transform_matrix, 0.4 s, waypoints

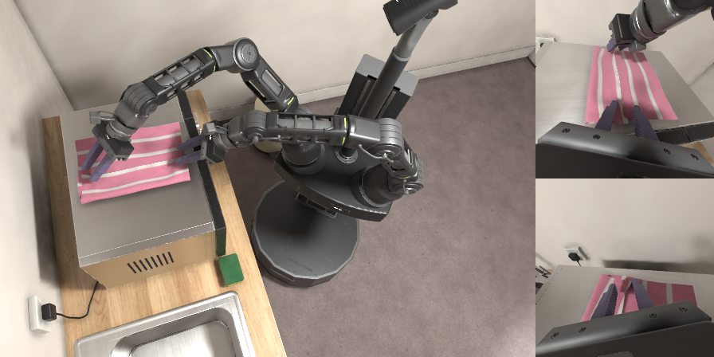R 569 -616 323, 66 -31 -68, -42 -91 0, 34. L 401 -434 322, 35 -70 -63, -89 -45 0, 34. Camera 847 -48 1322, -44 -12 -89, -45 89 10
right matrix: 0.616 -0.423 0.665 0.569 -0.288 -0.906 -0.310 -0.616 0.734 0.000 -0.680 0.323; gripper: 0.034
left matrix: 0.278 -0.894 0.350 0.401 -0.560 -0.447 -0.697 -0.434 0.780 -0.002 -0.626 0.322; gripper: 0.034

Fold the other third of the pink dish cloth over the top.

right matrix: 0.535 -0.405 0.742 0.526 -0.243 -0.914 -0.324 -0.665 0.809 -0.007 -0.587 0.376
left matrix: 0.279 -0.921 0.272 0.349 -0.537 -0.385 -0.751 -0.469 0.796 0.064 -0.602 0.381
